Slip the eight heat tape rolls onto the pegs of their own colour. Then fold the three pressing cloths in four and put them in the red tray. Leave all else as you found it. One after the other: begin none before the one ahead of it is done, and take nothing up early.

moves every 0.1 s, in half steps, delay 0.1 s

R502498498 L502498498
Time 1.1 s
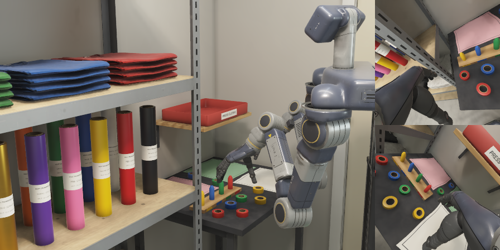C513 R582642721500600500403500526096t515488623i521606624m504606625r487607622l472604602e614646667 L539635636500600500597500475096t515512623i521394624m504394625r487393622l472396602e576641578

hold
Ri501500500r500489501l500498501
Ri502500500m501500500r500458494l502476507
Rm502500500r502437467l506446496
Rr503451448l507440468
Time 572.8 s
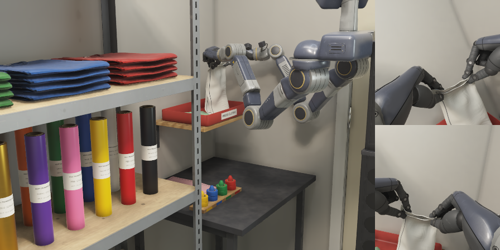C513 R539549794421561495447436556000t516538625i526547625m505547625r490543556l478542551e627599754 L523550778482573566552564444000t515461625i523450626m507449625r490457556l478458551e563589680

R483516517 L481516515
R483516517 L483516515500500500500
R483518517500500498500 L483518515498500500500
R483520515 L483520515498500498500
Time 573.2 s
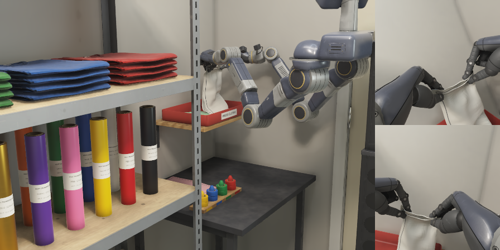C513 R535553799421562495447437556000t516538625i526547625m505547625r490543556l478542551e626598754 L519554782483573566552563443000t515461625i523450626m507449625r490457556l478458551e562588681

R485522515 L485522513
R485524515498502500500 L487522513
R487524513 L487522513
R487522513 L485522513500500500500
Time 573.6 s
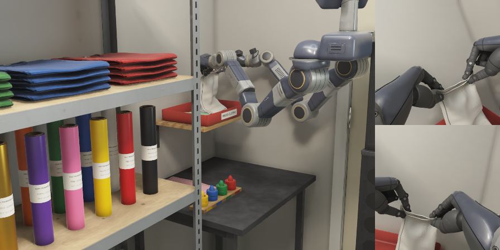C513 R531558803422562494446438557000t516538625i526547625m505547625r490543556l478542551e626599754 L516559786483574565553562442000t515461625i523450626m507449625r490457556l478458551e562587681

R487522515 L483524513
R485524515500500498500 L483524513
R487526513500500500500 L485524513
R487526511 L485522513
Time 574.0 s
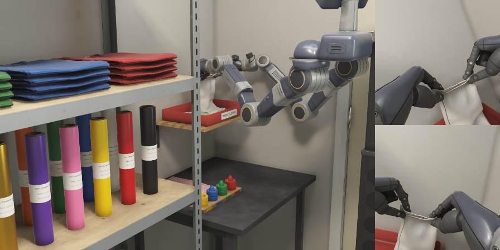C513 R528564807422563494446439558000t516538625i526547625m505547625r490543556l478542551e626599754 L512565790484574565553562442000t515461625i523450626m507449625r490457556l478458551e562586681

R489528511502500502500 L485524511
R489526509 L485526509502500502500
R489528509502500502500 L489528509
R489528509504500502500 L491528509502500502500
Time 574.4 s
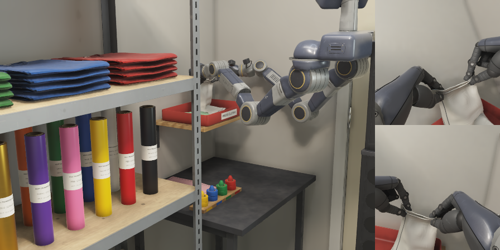C513 R525570809422562495447437557000t516538625i526547625m505547625r490543556l478542551e626599753 L508571793483574565552563443000t515461625i523450626m507449625r490457556l478458551e561586681

R489530509504500502500 L493526508504500504500
R490530507502500504500 L492526504
R492528502502500504500 L494526502504500502500
R496522500 L496524500504500504500
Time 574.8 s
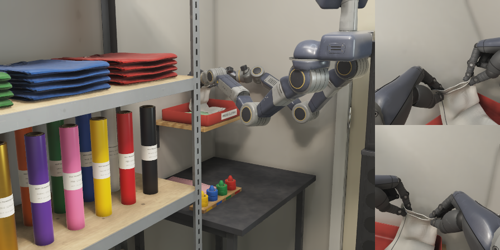C513 R523577812420560496448435555000t516538625i526547625m505547625r490543556l478542551e627600752 L506577795482572567551565444000t515461625i523450626m507449625r490457556l478458551e561587681

R498516500504502502500 L498520498
R498512500 L498512498502500502500
R500506498500500502500
hold
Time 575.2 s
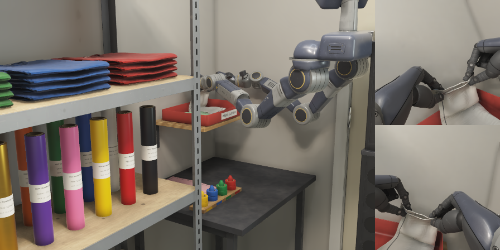C513 R522581813420560498449434555000t516538625i526547625m505547625r490543556l478542551e627601751 L505581796481571568550567445000t515461625i523450626m507449625r490457556l478458551e562588680

R502498498 L502498498
hold
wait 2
R502496496
L500496496
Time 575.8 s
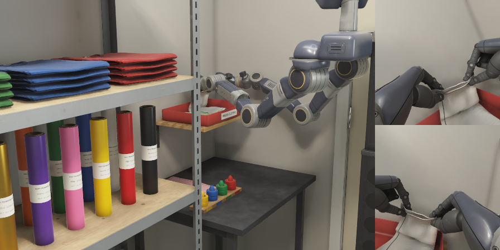C513 R522581813419559497449434555000t516538625i526547625m505547625r490543556l478542551e627601752 L505581796480571568550567445000t515461625i523450626m507449625r490457556l478458551e562588680

R500496496
hold
hold
hold
R506498494500500498500 L506500494498500498500
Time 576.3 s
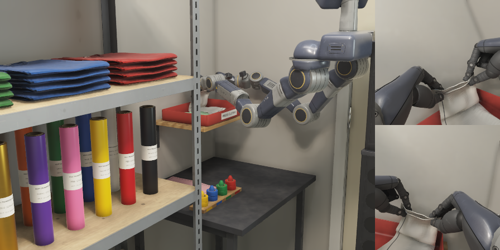C513 R522581813419559497449434555000t516538625i526547625m505547625r490543556l478542551e627601752 L505581796480571568550567445000t515461625i523450626m507449625r490457556l478458551e561588680

R509500489498500496500 L509500489496500496500
R513502485494500494500 L513502487494500494500
R515502483492500493500 L513504485494500492500
R517504483491500491500 L513504483491500491500
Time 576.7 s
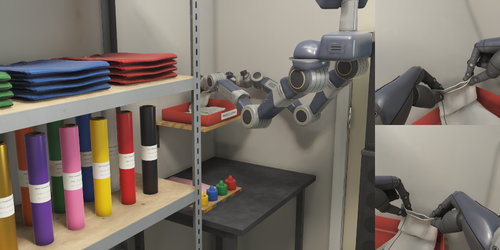C513 R524582810422562495447438558000t516538625i526547625m505547625r490543556l478542551e628602751 L507582794483574565553562442000t515461625i523450626m507449625r490457556l478458551e562589680

R517506483491500491500 L515504481491500491500
R517508481492500493500 L515506481492500493500
R515508481492498493500 L515508481492500493500
R515508481491500491500 L515510481492500493500
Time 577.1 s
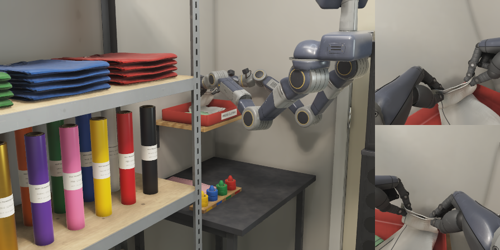C513 R527584807426566490443445561000t516538625i526547625m505547625r490543556l478542551e629604750 L511584790488579560557555439000t515461625i523450626m507449625r490457556l478458551e563590679

R515510481491500491500 L515512481491500491500
R513512481491500491500 L515510481491500491500
R513510483492500493500 L515510481492500493500
R511510485492500493500 L515510483492500493500
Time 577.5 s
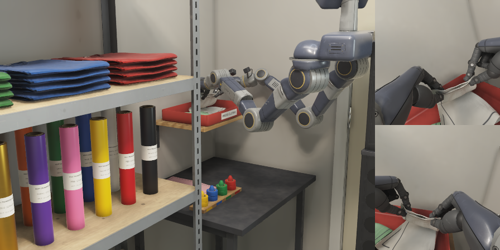C513 R530587803430570486440454565000t516538625i526547625m505547625r490543556l478542551e630605748 L514587787493583555560547435000t515461625i523450626m507449625r490457556l478458551e564592678

R511512485491500491500 L513514483491500491500
R511514485491498491500 L511514485491500491500
R511516487494498492500 L509516487490500493500
R511516489492500493500 L509514489492502493500
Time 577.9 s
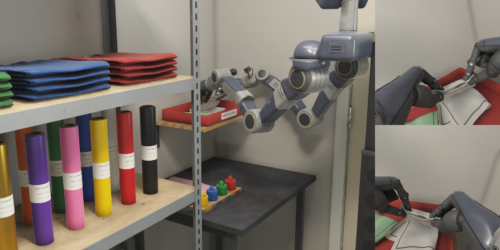C513 R533590801435573481437461567000t516538625i526547625m505547625r490543556l478542551e631605748 L516590784498587549563539433000t515461625i523450626m507449625r490457556l478458551e564592678

R511518487491500491500 L509516489491502491500
R511516487491500491500 L509518485491500491500
R511516487492500493500 L509516485492500493500
R511516489494500492500 L507516488492500493500
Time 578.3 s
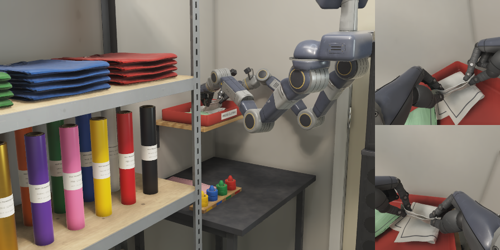C513 R535594798439576476435470570000t516538625i526547625m505547625r490543556l478542551e631606747 L518594781504590543565530430000t515461625i523450626m507449625r490457556l478458551e564592678

R509514489494500492500 L505514490494500492500
R505510492496500494500 L505510492496500494500
R504508494496500496500 L506508494496500496500
R504508494
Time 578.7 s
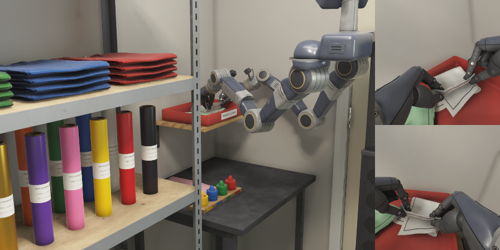C513 R536596797442577474434475571000t516537625i526547625m505547625r490543556l478542551e632606747 L520597780508592539566524429000t515461625i524450626m507449625r490457556l478458551e564592678

hold
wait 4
L498500498
hold
hold
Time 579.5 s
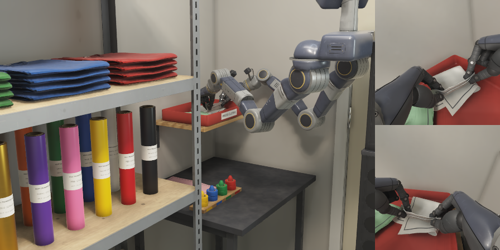C513 R537596797442577474434475571000t516537625i526547625m505547625r490543556l478542551e632606747 L520597780508592539566524429000t515461625i524450626m507449625r490457556l478458551e564592678

hold
R502510492500500496500 L502500494498500500500
R501510488500502492500 L503504490496500498500
R501512486499502490500 L503504488496500496500
R501514484499502490500 L503504490498500496500
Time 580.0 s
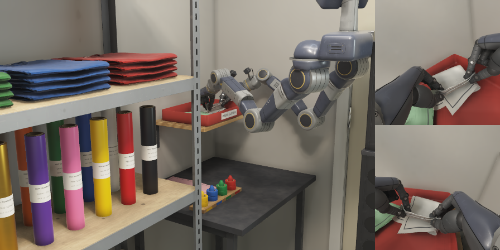C513 R537596796445580475434477571000t516537625i526547625m505547625r490543557l478542551e631606748 L520598779509592537566522428000t515461625i524450626m507449625r490457556l478458551e564592678

L502500492
R502512492498500496500
hold
L500500498
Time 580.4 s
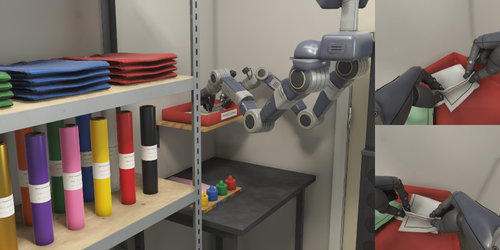C513 R537597795448582476433478571000t516537625i526547625m505547625r490543557l478542551e631606748 L520598778510593536566521428000t515461625i524450626m507449625r490457556l478458551e564592678

Rt502526490i494490496 Li497512495
Rt501518493i496496498m500496496r500499501l500499501 Lt502483493i498506497m498505496r500501502l500501501
Rt500502497i498507500m501508499r501496504l501498505 Lt501499498i500491501m499494499r500502506l501502505
Rt499491499i499514500m501516500r501496506 Lt500509499i500487500m499487500l501503506
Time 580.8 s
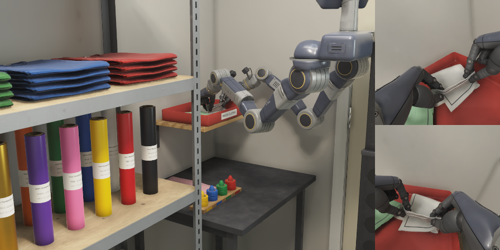C513 R537597795448582476433478571000t516539624i525552626m505550624r490541558l478540553e631606748 L520599778510593536566521428000t515460624i524447626m506447625r490459558l478459553e564592678

Rt499488500i500514500m501516501r500499508 Lt500512500i500484501m500487501l501502506
Ri499512500l500500502 Li500491499r500500502
Rt500496500i499504500r500501506l500500502 Li500497499m500497500r500500502
Rr500501504 Lt500501500i500501499r500500502l500500502
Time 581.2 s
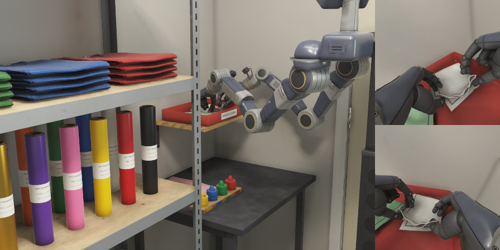C513 R537597795448582477433478571023t515528624i523566625m506566625r490539565l478540557e631606747 L520599778510593536566521428023t515472624i524434625m506434626r490459563l479461558e564592678

Ri500499500m500499500r500502503l500500502 Lr500500502l500500501
Rm500499500 Lr500500502
hold
Rl501500501
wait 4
Rr500500501 L500500502
Rr500501500
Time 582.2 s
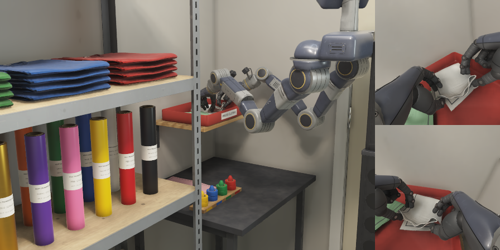C513 R537597795448582477433478571022t515528624i523565625m506565625r490541567l479540559e631606747 L520599778510593536566521428022t515472624i524434625m506434625r490460565l479461560e564592678

Rr500500499
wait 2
R504500498 L502492496
R508490496 L504480492
R514474495 L505466488
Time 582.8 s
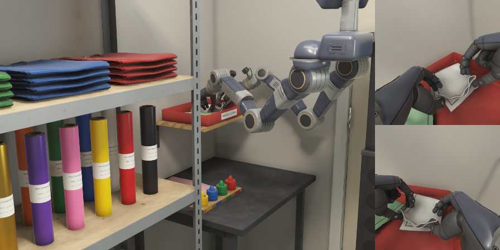C513 R538597795449582476433479571022t515528624i523565625m506565625r490541566l479540559e631606748 L520598778510593536566521428022t515472624i524434625m506434625r490460565l479461560e564592678

R518460493 L507456484
R519454491 L509454481
R517452489 L509456481
R513454489e495484520 L509458481
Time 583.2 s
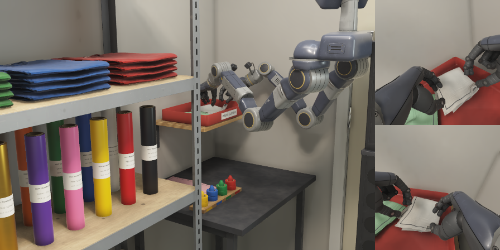C513 R541589794448582475433479572022t515528624i523565625m506565625r490541566l479540559e630604750 L522589775510593537566521428022t515472624i524434625m506434625r490460565l479461560e563590679

R511458491 L509460483
R511462491 L507464486
R511468489 L507468486
R507474492 L505474488
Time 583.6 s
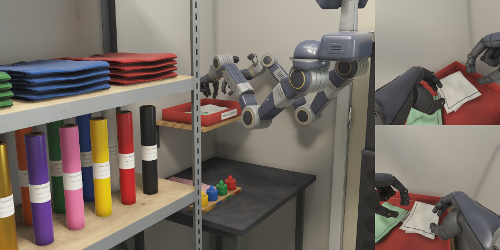C513 R543580792448582475433480572022t515528624i523565625m506565625r490541566l479540559e629601753 L523581773510593536566521428022t515472624i524434625m506434625r490460565l479461560e562588680

R506480494 L505480492
R504490496
hold
hold
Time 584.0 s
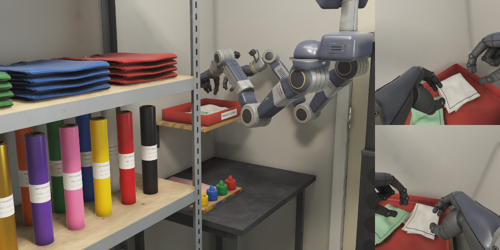C513 R544577791448582475433479572022t515528624i523565625m506565625r490541566l479540559e628600754 L524578772510593536566521428022t515472624i524434625m506434625r490460565l479461560e562587681

hold
R502498496
hold
L502498496
L502496494
hold
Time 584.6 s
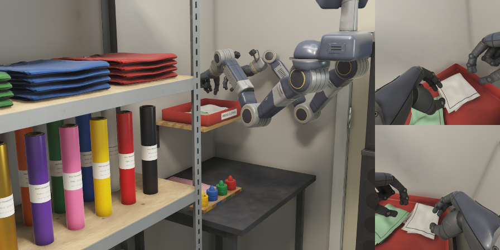C513 R545577791448582475433480571022t515528624i523565625m506565625r490541566l479540559e628600754 L524577771510593536566521428022t515472624i524434625m506434625r490460565l479461560e562587681

hold
hold
R503496490498498500500t500491500i500509500m500509500 L507498482t500509500i500491500m500491500
R509496483t500485500i500515500m500515500 L512496465498502502500t500510500i500490500m500490500
R514496475496498502500 L517496447498506502500
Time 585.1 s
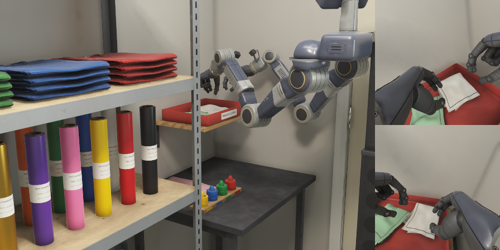C513 R545577790448582474433480571032t515523624i523570625m506570625r490541566l479540559e628601753 L525577769510593536566521428032t515476624i524430625m506429625r490460565l479461560e562589679

R516496471494496502500t500493500 L522494435498508504500
R516498469494494502500 L524494430496506504500
R516496469494496502500 L524494432496506502500
R518498471494496502500 L524496434496508502500
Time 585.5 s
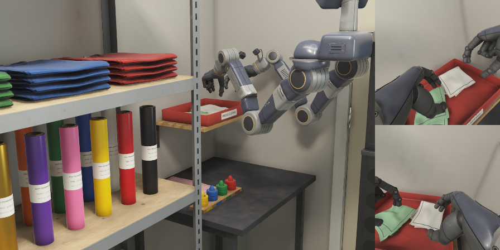C513 R548576785448580469431482570052t515513624i523580625m506580625r490541566l479540559e630603751 L529576756509594534562522425042t515482624i524425625m506425625r490460565l479461560e563595674

R518498471494496502500 L524496434496508504500
R518498471494496502500 L524498436496508504500
R518498467494494500500 L522500441496508502500
R520496467494494500500 L516504437496512504500
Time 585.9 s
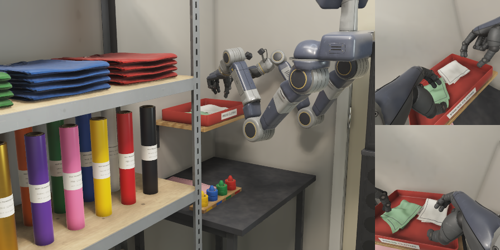C513 R552576778447577464429483569052t515513624i523580625m506580625r490541566l479540559e632605749 L534576742508594532557522421042t515482624i524425625m506425625r490460565l479461560e563600669

R520496467494496502500 L508510431496514506500
R518498469494496502500 L502520432496516506500
R514500469494496502500 L498526434496518506500
R514500471492496502500 L498528434498520506500
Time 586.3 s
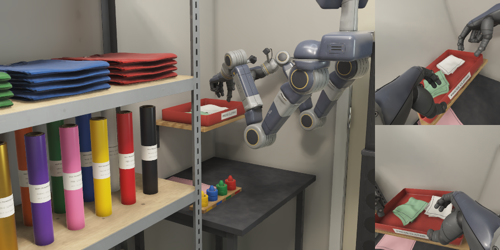C513 R556576771447575459427485567052t515513624i523580625m506580625r490541566l479540559e633608746 L535579728507595529547523415042t515482624i524425625m506425625r490460565l479461560e564605661

R516502471490494503500 L500528436498520506500
R516504473490496503500 L498528440498518506500
R516508473490496503500 L496528442498518506500
R516510475490496503500 L498528438498518506500
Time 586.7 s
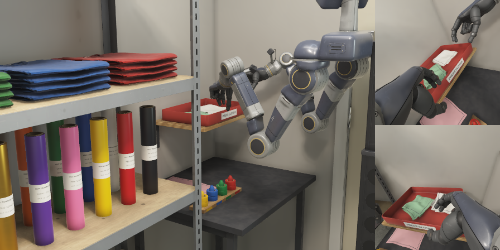C513 R558576765447570453426488566052t515513624i523580625m506580625r490541566l479540559e636610743 L534585715506596527534524409042t515482624i524425625m506425625r490460565l479461560e566610653

R515510479488496503500 L498530436498520508500
R515510481488496505500 L495536446496520508500
R513512479490496505500 L492542460494522506500
R513514479490496503500 L490546473494522506500
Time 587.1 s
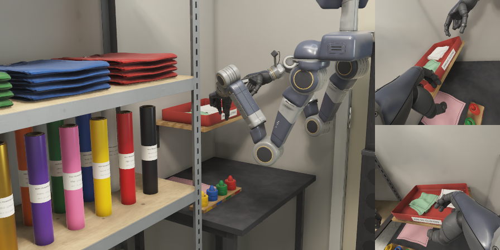C513 R561579760447565446424492565052t515513624i523580625m506580625r490541566l479540559e639613739 L533593703504597525518524405042t515482624i524425625m506425625r490460565l479461560e570614646

R515514479488496503500 L491548479495522508500
R515512477488496503500 L489546481496522508500
R515512477490498503500 L485542479496522508500
R513512479490498503500 L483544477495522508500
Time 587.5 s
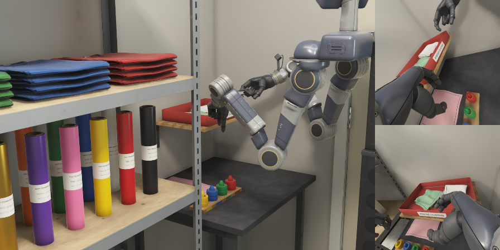C513 R564582756447559439423495563052t515513624i523580625m506580625r490541566l479540559e643616734 L530603698502598521501521402042t515482624i524425625m506425625r490460565l479461560e572616642

R513512479488496505500 L483548477495520508500
R513512481488496505500 L485548477494520506500
R515514481490496503500 L487548479495522508500
R513514481490496503500 L489550481496522508500
